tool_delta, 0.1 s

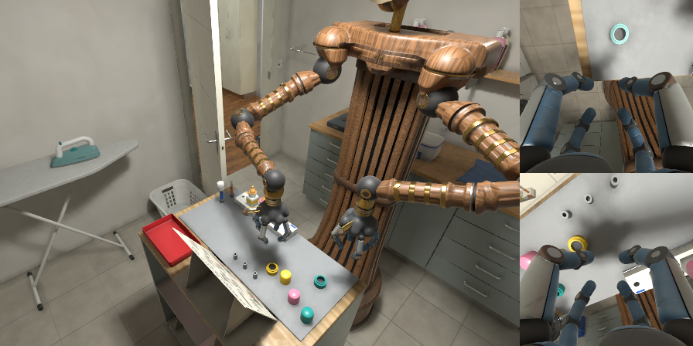R 66 909 859, 1 100 1, 52 -2 85, 65, tips 0 -42 178, 42 0 179, 0 42 179, -42 0 179. L 373 865 760, 0 100 0, -99 0 11, 65, tips 0 42 179, 42 0 179, 0 -42 179, -42 0 179. Base. Camera 1058, 1 57 82, 100 -2 0

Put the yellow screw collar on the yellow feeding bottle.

R480470536501500472499t500501500i500500500m500499500r500501500 L500500500500500500501t500499500i500500500m500500500r501500500 B500500500
